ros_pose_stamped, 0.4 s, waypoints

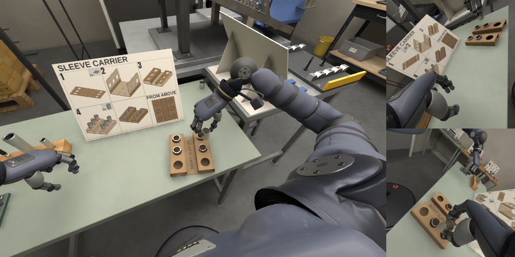R 393 -240 113, 1 0 -100, 12 99 0, 22, tips 16 29 124, 23 66 125, 7 67 125, -10 43 55, -22 42 51. L 439 200 112, 0 0 -100, -64 77 0, 36, tips 15 -21 124, 24 -72 125, 6 -72 125, -10 -40 66, -21 -39 60. Base. Camera 117 -37 534, 56 -30 -77, -48 -88 0
right_pose: {position: {x: 0.3933, y: -0.2399, z: 0.1126}, orientation: {x: 0.060, y: 0.998, z: 0.001, w: 0.004}}
right_gripper: {position: 0.0223}
right_thumb: {thumb_x: 0.0163, thumb_y: 0.0291, thumb_z: 0.1240}
right_index: {index_x: 0.0232, index_y: 0.0661, index_z: 0.1250}
right_middle: {middle_x: 0.0065, middle_y: 0.0668, middle_z: 0.1248}
right_ring: {ring_x: -0.0099, ring_y: 0.0431, ring_z: 0.0555}
right_little: {little_x: -0.0217, little_y: 0.0416, little_z: 0.0508}
left_pose: {position: {x: 0.4394, y: 0.1997, z: 0.1118}, orientation: {x: 0.342, y: -0.940, z: 0.001, w: 0.001}}
left_gripper: {position: 0.0362}
left_thumb: {thumb_x: 0.0150, thumb_y: -0.0211, thumb_z: 0.1245}
left_index: {index_x: 0.0235, index_y: -0.0723, index_z: 0.1251}
left_middle: {middle_x: 0.0060, middle_y: -0.0722, middle_z: 0.1254}
left_ring: {ring_x: -0.0098, ring_y: -0.0403, ring_z: 0.0662}
left_little: {little_x: -0.0210, little_y: -0.0389, little_z: 0.0597}
base: {forward: 0.0000, left: 0.0000, turn_left: 0.000}

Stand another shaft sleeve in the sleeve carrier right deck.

right_pose: {position: {x: 0.3393, y: -0.2086, z: 0.1102}, orientation: {x: -0.084, y: 0.996, z: 0.001, w: 0.001}}
right_gripper: {position: 0.0072}
right_thumb: {thumb_x: 0.0169, thumb_y: 0.0451, thumb_z: 0.1191}
right_index: {index_x: 0.0227, index_y: 0.0578, index_z: 0.1225}
right_middle: {middle_x: 0.0063, middle_y: 0.0590, middle_z: 0.1222}
right_ring: {ring_x: -0.0103, ring_y: 0.0426, ring_z: 0.0556}
right_little: {little_x: -0.0213, little_y: 0.0415, little_z: 0.0508}
left_pose: {position: {x: 0.4394, y: 0.1996, z: 0.1118}, orientation: {x: 0.342, y: -0.940, z: 0.001, w: 0.001}}
left_thumb: {thumb_x: 0.0152, thumb_y: -0.0209, thumb_z: 0.1239}
left_index: {index_x: 0.0235, index_y: -0.0724, index_z: 0.1251}
left_middle: {middle_x: 0.0059, middle_y: -0.0719, middle_z: 0.1250}
left_ring: {ring_x: -0.0099, ring_y: -0.0402, ring_z: 0.0664}
left_little: {little_x: -0.0215, little_y: -0.0388, little_z: 0.0593}
base: {forward: 0.0002, left: 0.0000, turn_left: 0.000}
